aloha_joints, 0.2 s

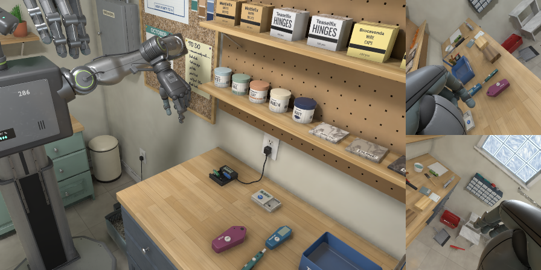R joints 127 7 30 15 -116 27, 677 54 782, 0 0 -100, 100 0 0, 114, tips 18 -13 147, 25 124 148, 5 125 149, -15 125 145, -33 123 122. L joints 28 99 136 83 -84 51, 462 453 412, -1 13 -99, -100 0 1, 36, tips 18 -18 148, 18 -93 149, 7 -52 88, -12 -48 78, -25 -46 71. Torso joints 849. Camera 1284 -136 929, -64 57 -51, 65 76 3
[0.485, 1.730, 2.370, 1.452, -1.460, 0.889, 0.32, 0.018, -0.018, 0.148, 0.018, -0.093, 0.149, 0.007, -0.052, 0.088, -0.012, -0.048, 0.078, -0.025, -0.046, 0.071, 2.216, 0.124, 0.526, 0.256, -2.018, 0.479, 1.00, 0.018, -0.013, 0.147, 0.025, 0.124, 0.148, 0.005, 0.125, 0.149, -0.015, 0.125, 0.145, -0.033, 0.123, 0.122, 0.849]

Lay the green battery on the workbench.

[0.274, 1.696, 2.402, 1.267, -1.339, 0.914, 0.31, 0.018, -0.019, 0.148, 0.018, -0.093, 0.149, 0.007, -0.051, 0.089, -0.012, -0.048, 0.078, -0.025, -0.046, 0.071, 2.216, 0.124, 0.529, 0.256, -2.020, 0.479, 1.00, 0.018, -0.013, 0.147, 0.025, 0.124, 0.148, 0.005, 0.125, 0.149, -0.015, 0.125, 0.145, -0.033, 0.123, 0.122, 0.849]
